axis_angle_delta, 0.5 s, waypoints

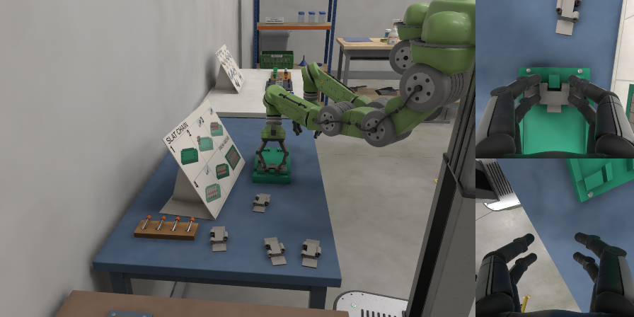R 414 -355 89, 0 0 -100, 98 -21 0, 63, tips 18 -40 147, 18 40 146, -18 40 146, -18 -40 146. L 512 -73 57, -7 40 -92, 99 16 0, 41, tips 18 28 147, 18 -29 146, -18 -31 147, -18 31 147. Base. Camera 278 1146 672, 26 -87 -43, -96 -28 -2

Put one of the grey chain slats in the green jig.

right position: 0.0 0.0 0.0; rotation: -0.93 -0.36 0.04 0.1; gripper: 6.3; index: 0.0 0.0 0.0; middle: 0.0 0.0 0.0; ring: 0.0 0.0 0.0
left position: 0.0 0.2 -0.2; rotation: 0.96 0.27 0.00 0.2; gripper: 6.0; thumb: 0.0 1.2 0.0; index: 0.0 -1.1 0.0; middle: 0.0 1.9 -0.6; ring: 0.0 -1.7 -0.6
